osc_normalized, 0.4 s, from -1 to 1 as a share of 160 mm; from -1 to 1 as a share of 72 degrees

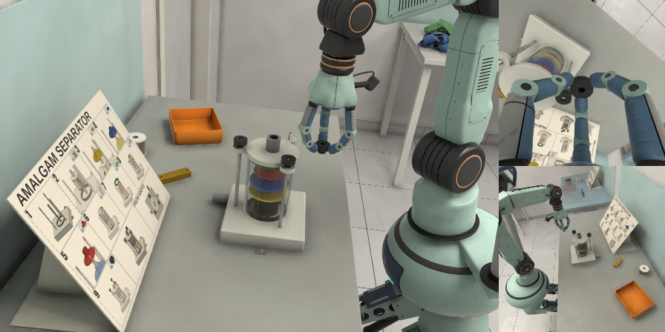R 287 127 248, 0 -1 -100, 10 100 -1, 24, tips 0 -20 146, 16 10 146, -19 10 147. Base. Camera 494 969 685, -7 -86 -51, -100 4 7

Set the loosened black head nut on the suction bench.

[-0.117, 0.322, -0.380, -0.002, 0.000, -0.475, 0.88, 0.000, 0.000, 0.000, 0.000, 0.000, 0.000, -0.001, 0.007, 0.001, 0.000, 0.000, 0.000]
